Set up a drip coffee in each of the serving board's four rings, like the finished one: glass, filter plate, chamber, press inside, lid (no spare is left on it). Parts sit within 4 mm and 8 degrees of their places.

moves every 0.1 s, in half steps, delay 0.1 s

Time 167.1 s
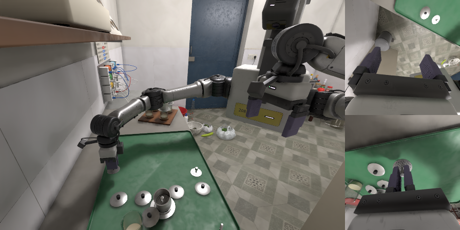C525 R445612372500600500484500599011e477569445 L562546338500600500462500593094e636524315

R512454591
R511456597
R509460601
R509468601
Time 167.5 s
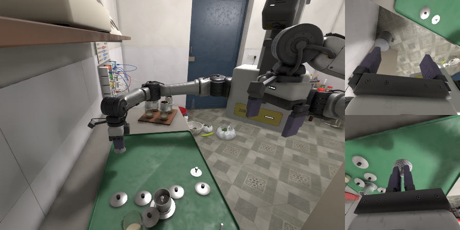C525 R447602391499600499484501599011e473565466 L562546338500600500462500593094e636524315

R513474602
R514476605
R516474606
R516478606
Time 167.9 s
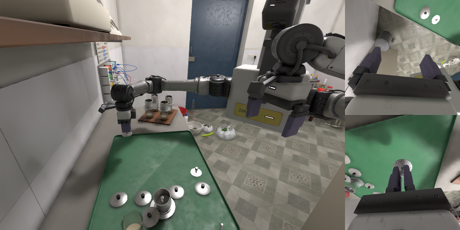C525 R449596414499600499484501599011e474562488 L562546338500600500462500593094e636524315

R515482608
R515482608
R515480608
R515480608
